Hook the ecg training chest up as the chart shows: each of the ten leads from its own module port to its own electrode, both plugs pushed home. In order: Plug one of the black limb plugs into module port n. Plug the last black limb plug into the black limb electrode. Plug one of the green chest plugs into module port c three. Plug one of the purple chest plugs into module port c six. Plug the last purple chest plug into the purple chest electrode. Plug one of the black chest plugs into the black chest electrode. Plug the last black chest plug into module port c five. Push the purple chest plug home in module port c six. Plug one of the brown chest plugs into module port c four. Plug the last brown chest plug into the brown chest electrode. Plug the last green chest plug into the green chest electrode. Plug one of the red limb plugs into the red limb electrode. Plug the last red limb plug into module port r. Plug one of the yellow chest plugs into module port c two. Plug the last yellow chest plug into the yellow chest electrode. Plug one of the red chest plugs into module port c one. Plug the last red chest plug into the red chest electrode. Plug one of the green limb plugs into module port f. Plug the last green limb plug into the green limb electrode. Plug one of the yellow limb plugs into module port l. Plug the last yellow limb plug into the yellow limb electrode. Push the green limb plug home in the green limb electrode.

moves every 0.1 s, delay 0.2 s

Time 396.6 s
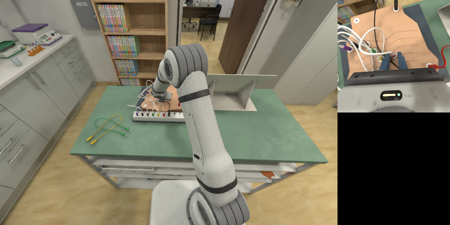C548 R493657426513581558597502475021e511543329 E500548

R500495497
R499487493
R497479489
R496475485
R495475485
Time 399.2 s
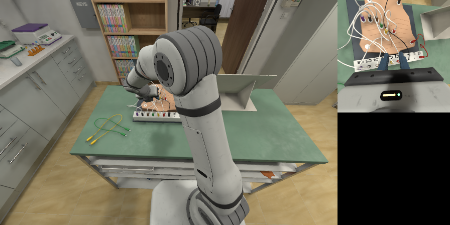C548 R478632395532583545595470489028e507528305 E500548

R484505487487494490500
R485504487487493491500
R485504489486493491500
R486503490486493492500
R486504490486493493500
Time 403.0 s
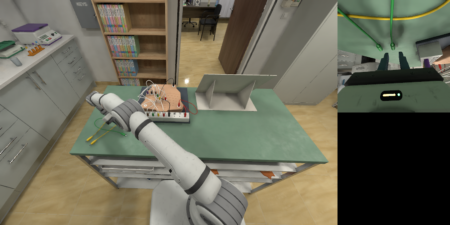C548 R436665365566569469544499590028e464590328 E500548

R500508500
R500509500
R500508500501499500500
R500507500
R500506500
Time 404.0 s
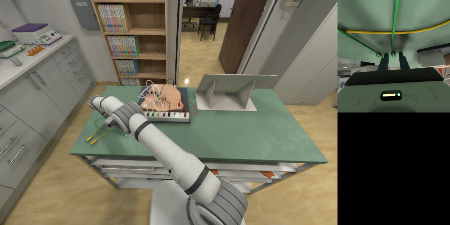C548 R436671365566569470543499590028e464594328 E500548

R501501499500500500472
hold
hold
hold
hold
hold
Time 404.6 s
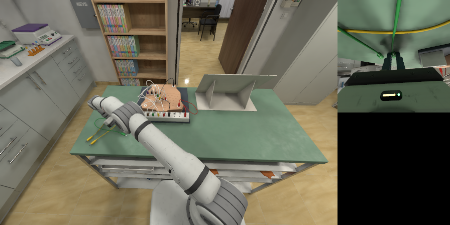C548 R435671365566569470543499590012e464594329 E500548

hold
hold
R503496500
R507490499
R514486495500499501500
R521486491500497500500
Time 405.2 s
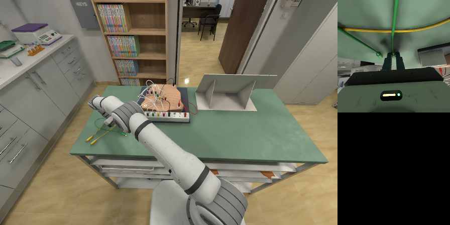C548 R436671365566569470543499590011e464593328 E500548

R526488491500496500500
R527490493500495500500
R527492493500495500500
R526493492500496500500
R527493493500496500500
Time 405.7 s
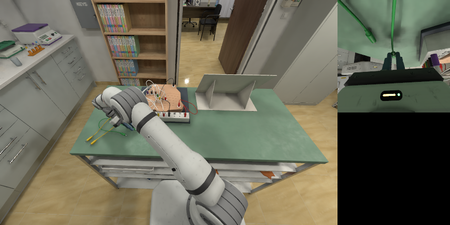C548 R448664362567569473538499593011e469574326 E500548

R528493494500496500500
R528494494500496500500
R528495494500496500500
R528495495500496499500
R529495495500497499500
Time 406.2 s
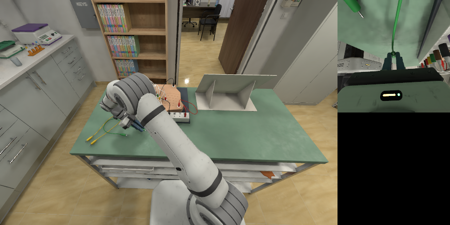C548 R464661357569569479530499595011e476560322 E500548

R530495495500497500500
R530495494
R529496495500498500500
R528497497500497500500
R528497496500497500500
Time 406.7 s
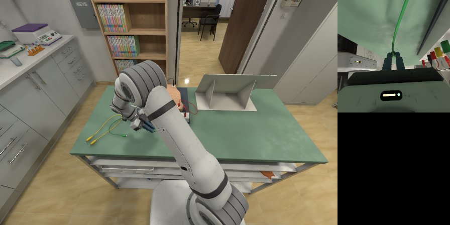C548 R480659354570569483525499597011e484550320 E500548

R529497494500497500500
R527497495
R523496497500498499500
R517497499500498499500
R511499499
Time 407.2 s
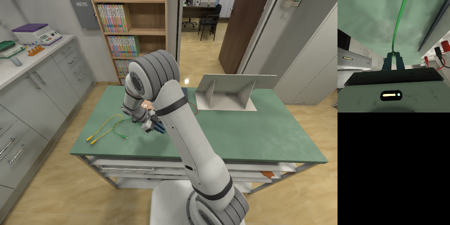C548 R495657352571569486520499598011e492543318 E500548

R506499500
hold
hold
hold
hold
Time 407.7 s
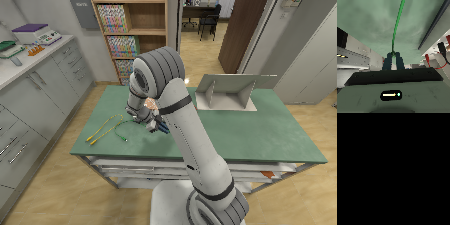C548 R500657352571569487518499598011e495541317 E500548

hold
hold
hold
hold
hold
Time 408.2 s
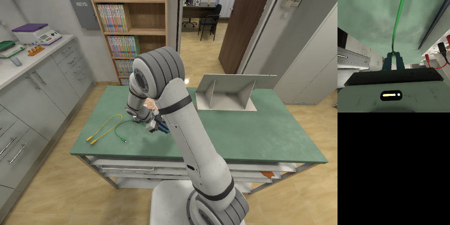C548 R500657352571569487518499598011e495541317 E500548

hold
hold
hold
hold
hold
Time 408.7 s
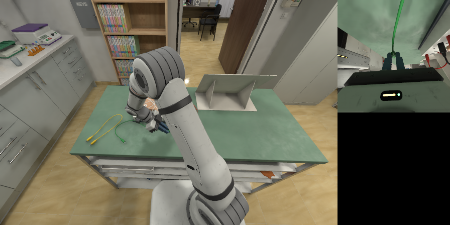C548 R500657352571569487518499598011e495541317 E500548

hold
hold
hold
R502497500503501501500
R505493500507504502500
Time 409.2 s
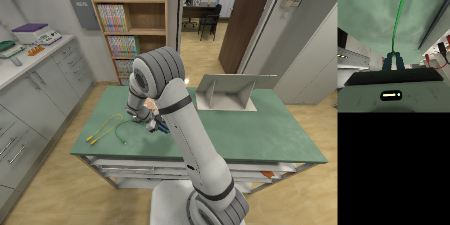C548 R500657352571569487518499598011e495541317 E500548

R508489500511506503500
R510486500513508503500
R510485500514509504500
R511486500515509504500
R511486501515510504500
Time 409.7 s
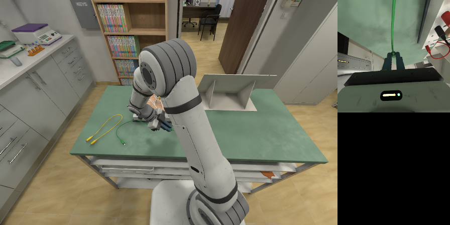C548 R503652352567574493529483594011e500535313 E500548

R511485501514510504500
R512485500514510504500
R513486499514510505500
R512487499514509505500
R512486499514509505500
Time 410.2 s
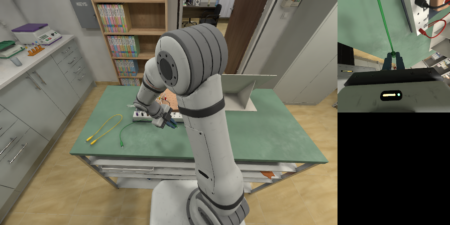C548 R508646353561579501545464582011e509527304 E500548

R511486499514510505500
R511485498514510505500
R511485499514510505500
R511485499513510506500
R512485499513510506500
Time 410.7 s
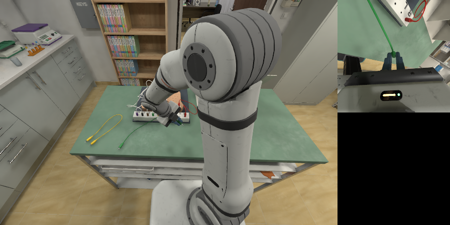C548 R514638353554583514564449558011e519520292 E500548

R512485500513510507500
R511484500513510507500
R510484500513511507500
R510485500513511507500
R511486501513510507500
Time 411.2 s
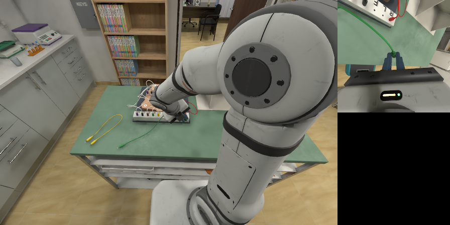C548 R520630354547585525579447531011e528516280 E500548

R512487500513510507500
R513487499513510507500
R512485500512510508500
R512484502512510508500
R512484502512510508500
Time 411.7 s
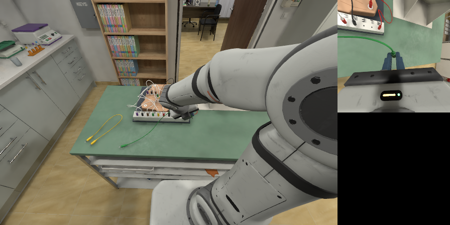C548 R526622355541583536589455502011e536514268 E500548

R512485501513509508500
R512485499513509509500
R513485499512509509500
R512485500512510510500
R511485502512510510500
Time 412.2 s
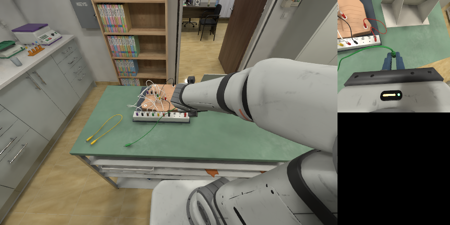C548 R532613356535580549593473477011e542514254 E500548

R510486502512509510500
R508489504511508509500
R497500512509506508500
R484513521506503506500
R476523526503500503500
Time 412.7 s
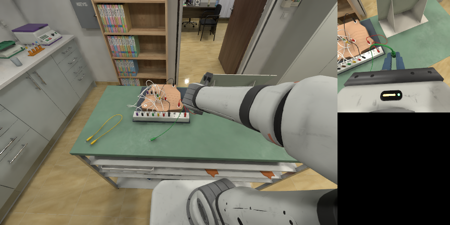C548 R537606359531574560591496458011e544516243 E500548

R473526525501498501500
R473526523501497500500
R474525524501497500500
R473524525500497500500
R472525524500497500500
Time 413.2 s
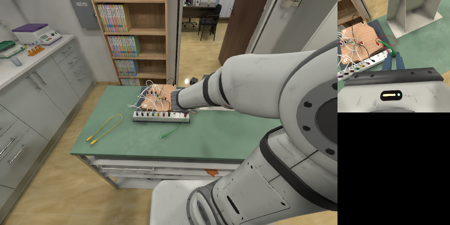C548 R524618371527573563591501459011e537514265 E500548

R473528522
R477531519500497501500
R482535517500497501500
R486537515500497500500
R490537511500497500500
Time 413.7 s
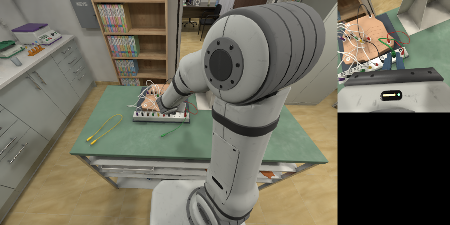C548 R512632382525573564593501463011e525518289 E500548

R495534508
R499525504
R500516501
R500508500
hold
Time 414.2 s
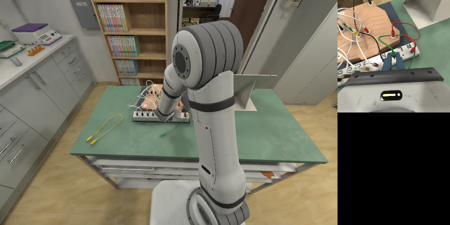C548 R507651388522573565594502466011e516526307 E500548

hold
hold
R500502499
R500505500
R499506500
R499506500
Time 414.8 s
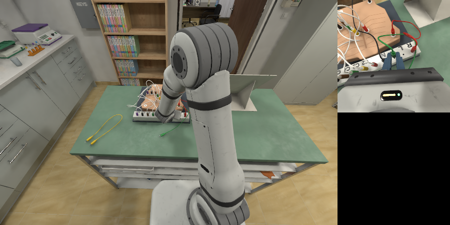C548 R507652388522573565594502466011e515527309 E500548

R500504499
R501503500
R501503500
R500503501
R500503501
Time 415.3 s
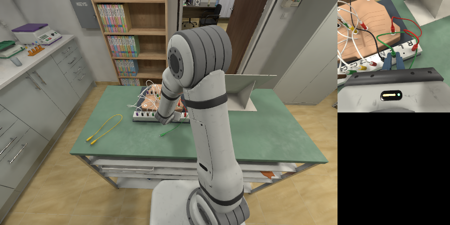C548 R507655388522573565594502466011e514529311 E500548

R500503501
hold
hold
hold
R500503501
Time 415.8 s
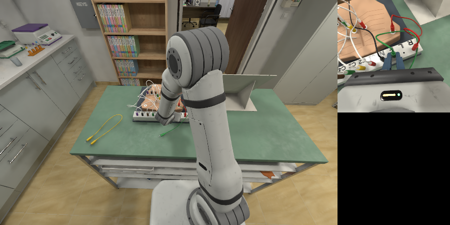C548 R507656388522573565594502466011e513530312 E500548

R500505500
R500506501
R500508501
R500509501
R500510501
R500510501
